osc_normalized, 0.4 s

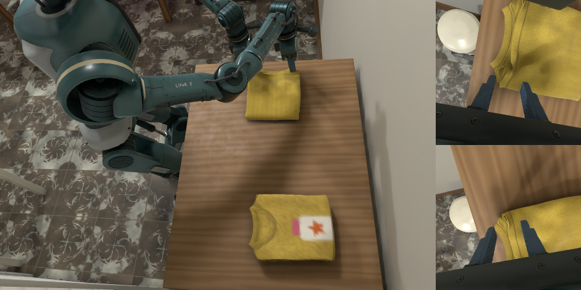R 606 -94 64, 13 -17 -98, -43 -90 10, 42. L 480 -33 64, 19 -22 -96, -44 -89 12, 42. Base. Camera 238 -727 921, 2 46 -89, 93 -34 -16

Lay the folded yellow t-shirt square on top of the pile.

[-0.026, -0.058, 0.000, 0.000, 0.000, 0.000, 0.24, -0.025, -0.057, 0.005, 0.000, 0.000, 0.000, 0.24, 0.025, 0.062, -0.003]
